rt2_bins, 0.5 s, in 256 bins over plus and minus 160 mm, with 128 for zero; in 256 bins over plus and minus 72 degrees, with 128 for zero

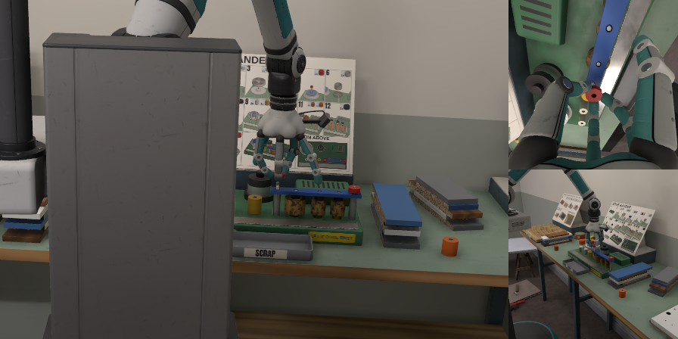R 479 -293 103, 0 0 -100, -68 73 0, 22, tips 0 -19 146, 89 -29 145, 12 16 146, -10 16 146, -89 -29 145. Base. Camera -1178 -19 646, 94 -12 -31, -11 -99 5

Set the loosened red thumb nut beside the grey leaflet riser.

0 139 117 144 128 128 86 244 128 128 128 128 128 128 128 128 128 127 127 128 128 128 128 128 128 128
